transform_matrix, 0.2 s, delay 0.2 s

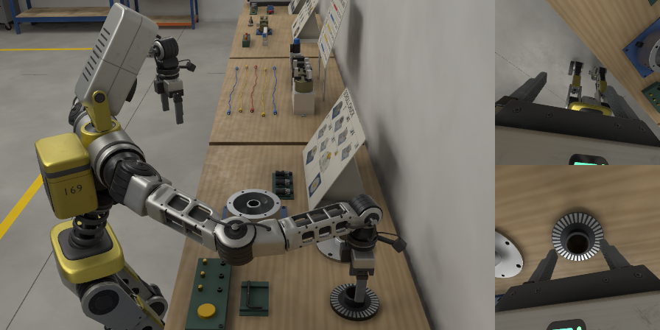R 466 -560 65, 0 1 -100, -51 -86 0, 80. L 299 167 277, 0 0 -100, 0 -100 0, 110. Base. Camera -192 -1266 912, 41 77 -48, 88 -48 -2
right matrix: 0.862 -0.506 -0.004 0.466 -0.506 -0.862 0.006 -0.560 -0.006 -0.003 -1.000 0.065; gripper: 0.080
left matrix: 1.000 0.002 0.001 0.299 0.002 -1.000 -0.002 0.167 0.001 0.002 -1.000 0.277; gripper: 0.110
base: 0.000 0.000 0.000

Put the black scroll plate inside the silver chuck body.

right matrix: 0.862 -0.507 0.000 0.465 -0.507 -0.862 0.002 -0.560 -0.001 -0.002 -1.000 0.044
left matrix: 1.000 0.001 0.000 0.298 0.001 -1.000 -0.002 0.167 0.000 0.002 -1.000 0.277
